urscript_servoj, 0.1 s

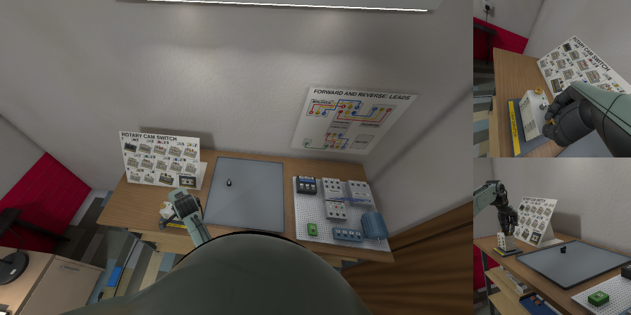R joints -43 -5 111 1 -69 -2, 397 335 109, 0 0 -100, 70 71 0, 9, tips 23 43 148, 30 69 149, 8 73 150, -14 51 67. Torso joints 843. Base. Camera 102 17 952, 60 13 -79, 21 -98 0
servoj([-0.7576, -0.0903, 1.9311, 0.0257, -1.1991, -0.0355])
rq_move(236)
set_thumb([0.023, 0.043, 0.148])
set_index([0.030, 0.069, 0.149])
set_middle([0.008, 0.073, 0.150])
set_ring([-0.014, 0.051, 0.067])
set_torso([0.843])
set_base([0.000, 0.000, 0.0000])

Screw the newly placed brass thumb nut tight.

servoj([-0.8209, -0.0978, 1.9357, -0.1268, -1.1993, 0.1996])
rq_move(255)
set_thumb([0.026, 0.056, 0.144])
set_index([0.029, 0.064, 0.147])
set_middle([0.007, 0.065, 0.147])
set_base([0.000, 0.000, -0.0003])
